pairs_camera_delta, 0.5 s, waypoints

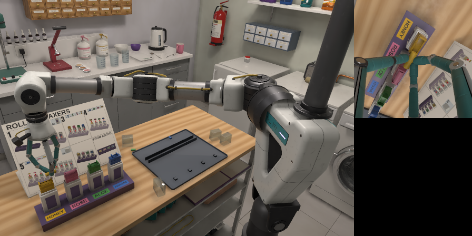R -433 179 876, -6 87 49, -64 -41 65, 5, tips 0 -15 199, 5 4 199, -4 4 199. Base. Camera 811, 6 -87 -49

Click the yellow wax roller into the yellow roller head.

position x=-20 y=+16 z=-6 rotation rx=+0.1 ry=-0.3 rz=+0.5 grip=-5 thumb thumb_x=+0 thumb_y=+10 thumb_z=-3 index index_x=-10 index_y=-8 index_z=-5 middle middle_x=+11 middle_y=-8 middle_z=-5 | base forward=+0 left=+0 turn_left=+0.0
